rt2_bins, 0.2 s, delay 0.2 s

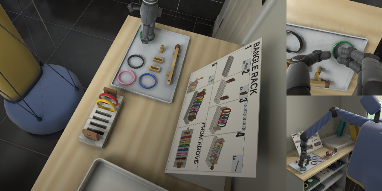R 706 190 27, 0 0 -100, -17 99 0, 16, tips 0 -20 158, 15 18 160, -15 19 160. Base. Camera 900 -469 678, -13 48 -86, 93 36 6

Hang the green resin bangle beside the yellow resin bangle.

0 127 128 123 128 128 128 228 128 128 128 128 128 128 128 128 128 128 128 128
